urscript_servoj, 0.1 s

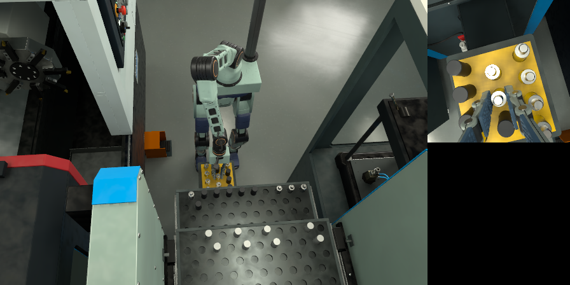R joints 34 48 22 124 -110 12 91, 471 -98 64, 26 -2 -97, -5 -100 0, 24. Torso joints 455. Base. Camera 1144 -276 1723, -46 10 -88, 13 99 4
servoj([0.5941, 0.8373, 0.3844, 2.1603, -1.9172, 0.2174, 1.5811])
rq_move(211)
set_torso([0.455])
set_base([0.000, 0.000, 0.0000])

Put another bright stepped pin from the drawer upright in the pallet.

servoj([0.6112, 0.8539, 0.3996, 2.1575, -1.9448, 0.2325, 1.5962])
rq_move(229)
